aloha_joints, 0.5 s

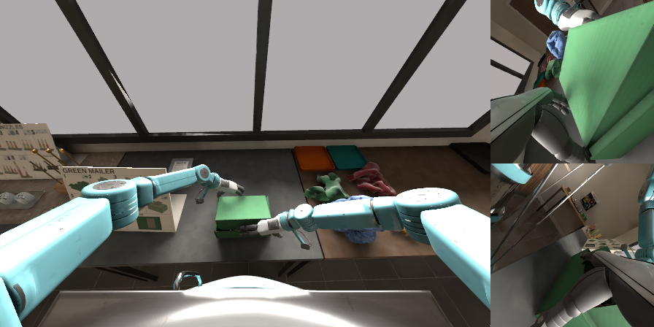R joints 55 32 -116 83 -24 7 54, 332 -66 902, 22 19 -96, -12 98 16, 96, tips 40 -32 112, 26 138 103, 2 153 103. L joints 55 15 -94 46 114 -32 -83, 492 71 918, 17 1 -99, -8 100 0, 83, tips 15 2 124, 21 -96 126, 4 -95 125. Torso joints 544. Base. Head 0 49. Camera 94 0 1599, 66 0 -75, 0 -100 0
[0.963, 0.267, -1.638, 0.808, 1.993, -0.556, -1.445, 0.87, 0.015, 0.002, 0.124, 0.021, -0.096, 0.126, 0.004, -0.095, 0.125, 0.960, 0.560, -2.017, 1.446, -0.421, 0.128, 0.941, 1.00, 0.040, -0.032, 0.112, 0.026, 0.138, 0.103, 0.002, 0.153, 0.103, 0.544, 0.000, 0.000, 0.000, -0.001, 0.850]

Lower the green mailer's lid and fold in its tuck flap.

[0.963, 0.269, -1.639, 0.811, 1.991, -0.555, -1.446, 0.87, 0.015, 0.002, 0.124, 0.022, -0.095, 0.126, 0.004, -0.096, 0.125, 0.965, 0.556, -2.024, 1.447, -0.417, 0.117, 0.949, 1.00, 0.039, -0.032, 0.112, 0.026, 0.140, 0.100, 0.008, 0.155, 0.098, 0.544, 0.000, 0.000, 0.000, 0.000, 0.850]
